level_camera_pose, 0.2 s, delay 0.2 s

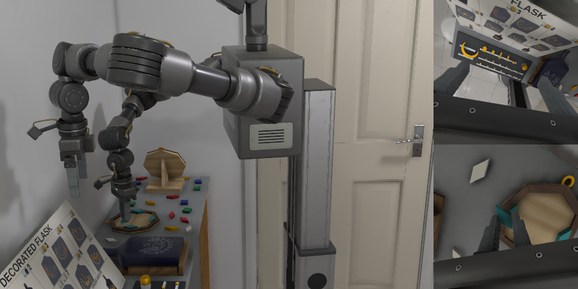R -345 744 1594, 0 100 0, -57 0 82, 20. L -338 419 1088, 0 100 0, -10 0 99, 110. Base. Camera 814, -1 29 96, 100 3 0
R414686649500600500443500582020 L415605522500600500490500599110 B500500500

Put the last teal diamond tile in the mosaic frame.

R408686658500600500426500568015 L416605522500600500490500599110
